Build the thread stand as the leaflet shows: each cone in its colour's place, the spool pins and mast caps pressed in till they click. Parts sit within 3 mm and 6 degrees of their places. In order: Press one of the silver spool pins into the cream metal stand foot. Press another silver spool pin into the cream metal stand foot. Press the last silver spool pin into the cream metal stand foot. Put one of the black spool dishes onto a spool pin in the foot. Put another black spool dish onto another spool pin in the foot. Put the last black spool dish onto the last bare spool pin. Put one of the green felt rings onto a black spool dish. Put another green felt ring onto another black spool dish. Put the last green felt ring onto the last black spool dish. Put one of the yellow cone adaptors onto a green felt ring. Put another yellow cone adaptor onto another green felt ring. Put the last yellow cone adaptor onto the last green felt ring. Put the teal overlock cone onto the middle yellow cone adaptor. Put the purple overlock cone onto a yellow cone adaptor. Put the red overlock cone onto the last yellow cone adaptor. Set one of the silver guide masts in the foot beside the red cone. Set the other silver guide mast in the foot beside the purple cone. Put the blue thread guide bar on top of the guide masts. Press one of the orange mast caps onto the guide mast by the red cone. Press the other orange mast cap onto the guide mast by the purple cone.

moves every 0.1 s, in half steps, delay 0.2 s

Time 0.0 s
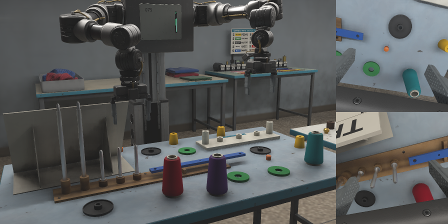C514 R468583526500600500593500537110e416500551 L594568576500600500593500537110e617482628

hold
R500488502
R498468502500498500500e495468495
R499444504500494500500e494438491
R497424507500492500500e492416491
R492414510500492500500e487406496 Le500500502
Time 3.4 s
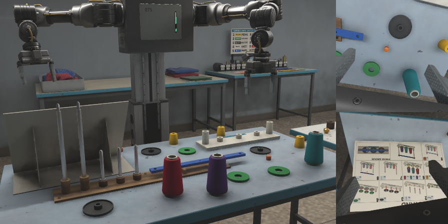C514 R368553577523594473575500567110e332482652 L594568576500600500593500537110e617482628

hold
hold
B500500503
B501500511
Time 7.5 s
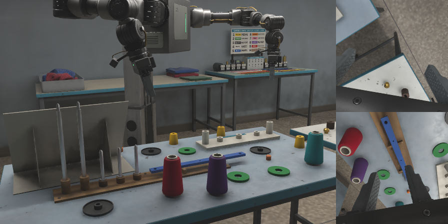C514 R484561520524597506465503594040e415479543 L643568692500600500534500594110e618482744

R478528492494468511500e514504485
R481526493494468511500
R480526491496468511500
R482526491496468511500
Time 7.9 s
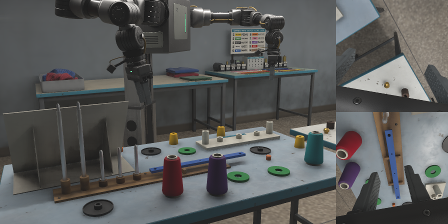C514 R480566518516598507446503584040e418479540 L642568692500600500534500594110e618482744

R484526491493470509500
R484530491493468509500
R484534489495468509500
R483548485495468507500
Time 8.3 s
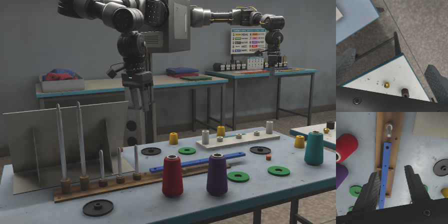C514 R477572516508600506428501569040e422479536 L643568692500600500534500594110e618482744

R485558484492468503500e516512487
R486562488492468503500e516514487
R490562492494468503500e524512484
R491550495494474503500
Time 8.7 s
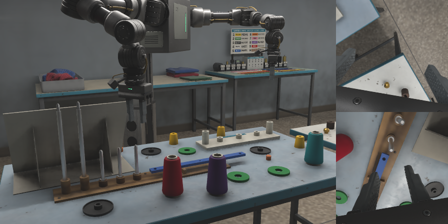C514 R473583513502600503413500549040e427480533 L643568692500600500534500594110e618482744

R493534497496482501500
R496518499498490500500
hold
hold
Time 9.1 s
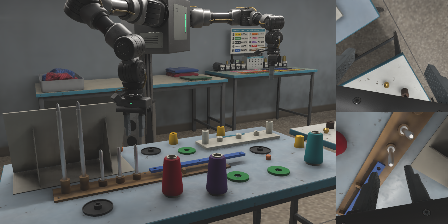C514 R471593512500600501406500533040e431482531 L643568692500600500534500594110e618482744

hold
hold
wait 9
R500510502
R498522502
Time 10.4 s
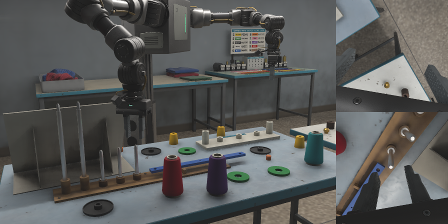C514 R471593512500600500405500533040e431482531 L643568692500600500534500594110e618482744

R500538500
R502548498
R500552500
R500550502498498498500
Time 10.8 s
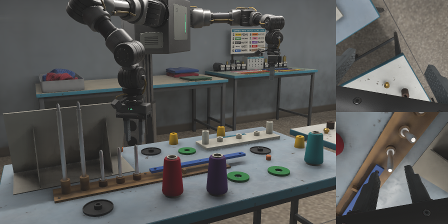C514 R471599512500600500405500533040e436484528 L642568692500600500534500594110e618482744

R500540502
R500528500e532506486
R500514500
hold
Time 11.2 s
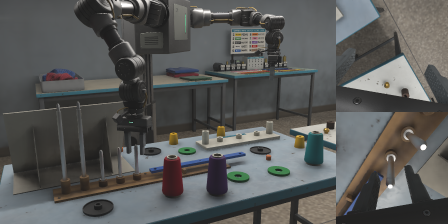C514 R471609512500600499405500532040e443486524 L643568692500600500534500594110e618482744

hold
hold
hold
R502500500500500500460
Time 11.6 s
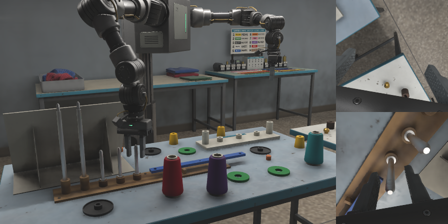C514 R471610512500600499405500532040e444486524 L642568692500600500534500594110e618482744

hold
hold
hold
hold
hold
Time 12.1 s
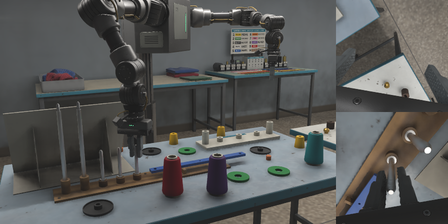C514 R472611511500600499405500532011e444486524 L643568692500600500534500594110e618482744

hold
hold
R500490502
R500480502
R498476502
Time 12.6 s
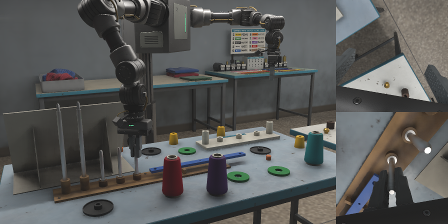C514 R472609512500600499405500532011e443486524 L643568692500600500534500594110e618482744

R498478500
R498478500
R500476500
R500466502
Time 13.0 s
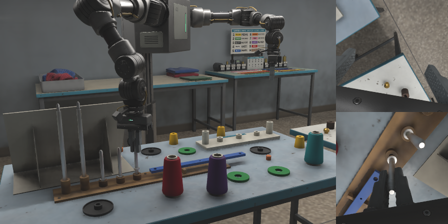C514 R471605512500600499405501532011e439484526 L642568692500600500534500594110e618482744

R507454505
R527446516502498500500
R552446532502492502500
R572466542500486502500
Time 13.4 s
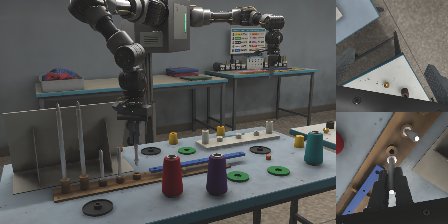C514 R475594514501600500405501530011e434481529 L642568692500600500534500594110e618482744

R585490548500482500500
R590500551502482500500
R588498554500482500500
R585498554500482500500
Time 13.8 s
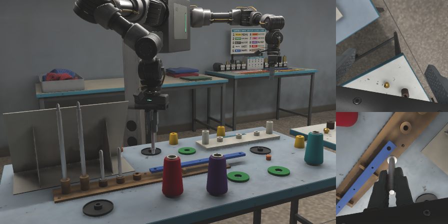C514 R491591523500600500402500520011e443483524 L643568692500600500534500594110e618482744

R585498554500480500500
R587500556500480500500
R589502558502482500500
R591502557502482500500
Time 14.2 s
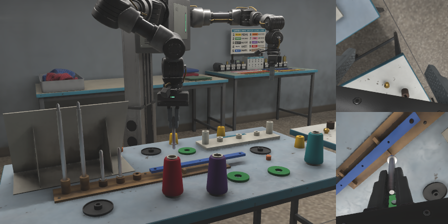C514 R509591535500600500400500505011e461488519 L642568692500600500534500594110e618482744

R591500557500482500500
R589498558500482500500e614516501
R587496558500480500500
R585496558500480500500
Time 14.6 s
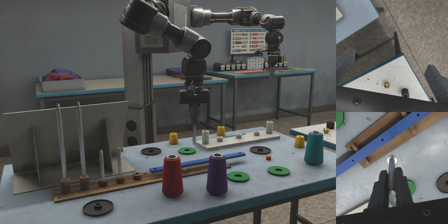C514 R529591547500600500400500492011e484493518 L643568692500600500534500594110e618482744

R583500557500482500500
R581502557500482498500
R580504563500480498500
R576504566500482500500e603508541
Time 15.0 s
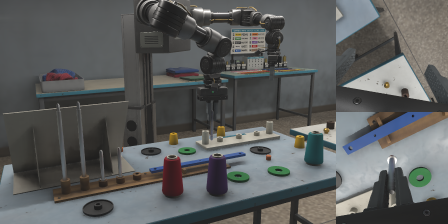C514 R547591560500600500403500478011e507497522 L643568692500600500534500594110e618482744

R576504566500482500500
R573502569500482500500
R569504571500482500500
R568506576500480498500e590498562
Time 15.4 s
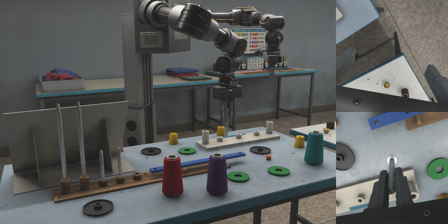C514 R564592574500600500407500464011e528499532 L643568692500600500534500594110e618482744

R564508578500480498500e589488568
R564508578500482500500e579496572
R564506578500482500500e570504575
R563508581500482500500
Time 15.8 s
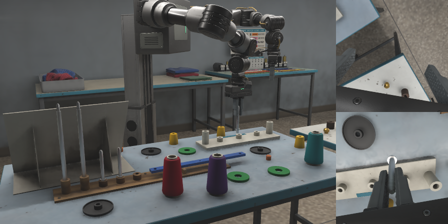C514 R578594591500600500413500451011e547498546 L643568692500600500534500594110e618482744

R565508582500482498500
R564510578500482498500
R566510576500482498500
R564510576500482500500
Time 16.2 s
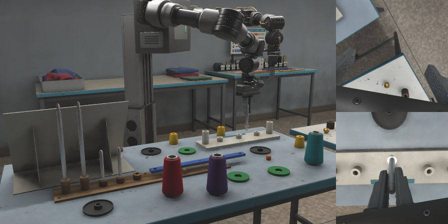C514 R592596608500600500420500440011e560500565 L643568692500600500534500594110e618482744

R559510573500482500500
R549508561500484498500
R536504544502490498500
R518500523
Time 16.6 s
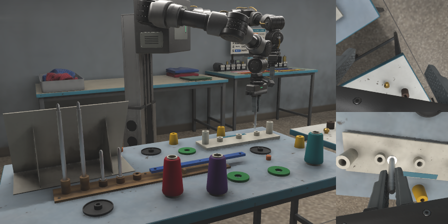C514 R605598624500600500429499430011e568502584 L643568692500600500534500594110e618482744

R505500507500498500500
hold
hold
hold
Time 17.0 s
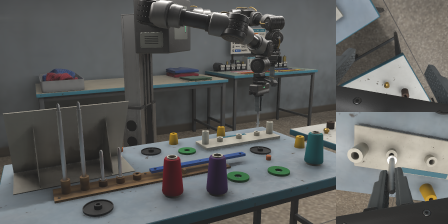C514 R608598627500600500431500428011e570502588 L643568692500600500534500594110e618482744

R500498500
hold
hold
R498512500
R498526502
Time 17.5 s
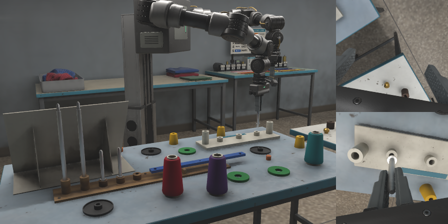C514 R608598627500600500431500428011e570502588 L643568692500600500534500594110e618482744

R499528504
R499520504
hold
R498502500
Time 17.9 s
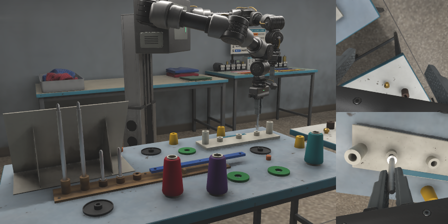C514 R608603627500600500431500428011e569506590 L643568692500600500534500594110e618482744

hold
R500500500
hold
hold
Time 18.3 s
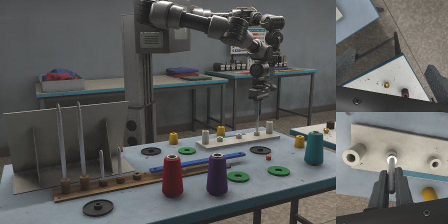C514 R607604627500600500431500428011e569506590 L643568692500600500534500594110e618482744

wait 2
R498500502
R499500504
hold
R500502502
R498506500
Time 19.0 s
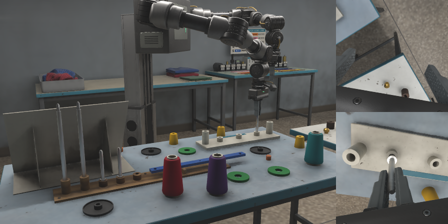C514 R607604628500600500431500428011e569506590 L643568692500600500534500594110e618482744

R498506498
R500504498
R500504500
R500506500
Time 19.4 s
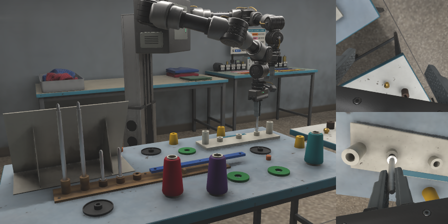C514 R607605628500600500431500428011e569507591 L643568692500600500534500594110e618482744

R500508500
R500508502
R498510500
R498510500
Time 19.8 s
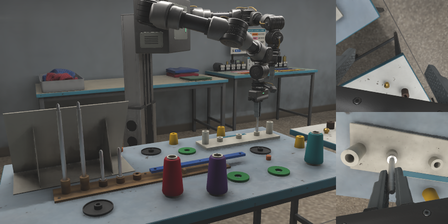C514 R607606628500600500431500428011e569508591 L642568692500600500534500594110e618482744

R500510500
R500510500
R500510502
R500500500
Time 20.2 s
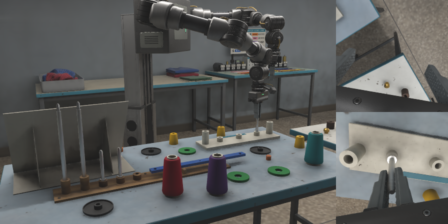C514 R607607628500600500431500428011e569508592 L642568692500600500534500594110e618482744

hold
hold
hold
hold
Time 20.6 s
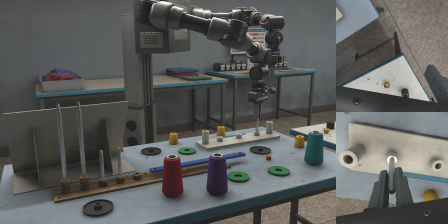C514 R607607628499600500431500428011e569508592 L643568692500600500534500594110e618482744

hold
hold
R500504502
R500510502
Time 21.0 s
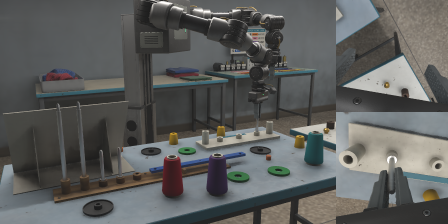C514 R607607628500600500431500428011e569508592 L643568692500600500534500594110e618482744

R500516502
R500518500
R500520500
R500518500502500500500
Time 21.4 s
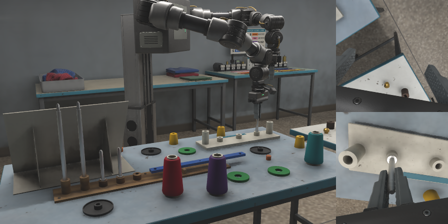C514 R607609628500600499431499428011e569509593 L642568692500600500534500594110e618482744

R500520500
R500522500
hold
R500524500
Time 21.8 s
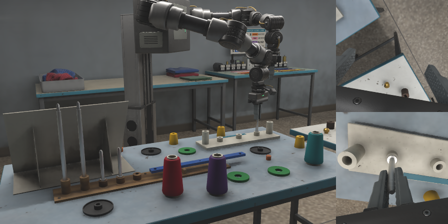C514 R607609628500600500431500428011e569509593 L642568692500600500534500594110e618482744

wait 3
R502512500
R500522502
R500524502
hold
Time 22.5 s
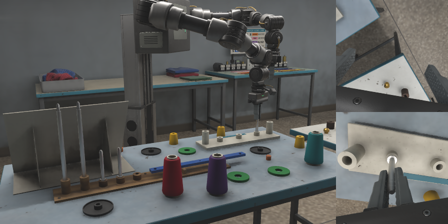C514 R607609628500600500431500428011e569509593 L642568692500600500534500594110e618482744

hold
hold
hold
hold
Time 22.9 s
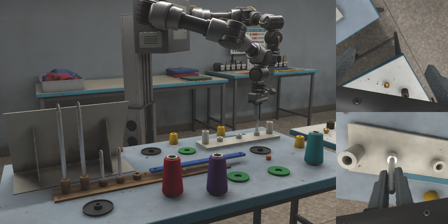C514 R607609628500600499431500428011e569509593 L642568692500600500534500594110e618482744

hold
R500520502
R500516502
R500512502
R500510500
R500508500
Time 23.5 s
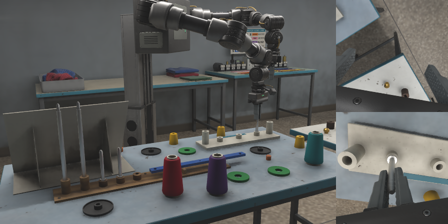C514 R607609628500600500431500428011e569509593 L642568692500600500534500594110e618482744

hold
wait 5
R500504500
R500502502
R500498502
